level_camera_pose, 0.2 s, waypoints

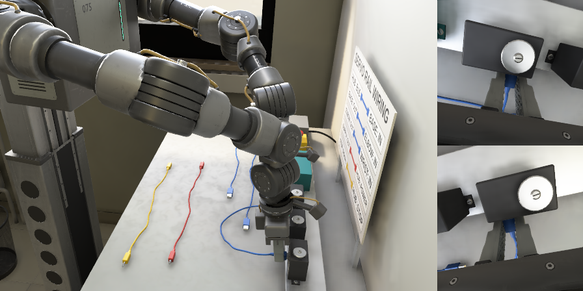R 141 635 641, 12 99 -1, -14 1 -99, 15. L 167 636 815, 12 99 -2, -14 0 -99, 15. Base. Camera 681, 1 50 87, 100 -1 0
R535659410512599499486501401015 L542659454512599498486500401015 B500500500

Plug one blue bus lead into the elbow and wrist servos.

R539659409514599499486500401000 L546659453513599498486500401000
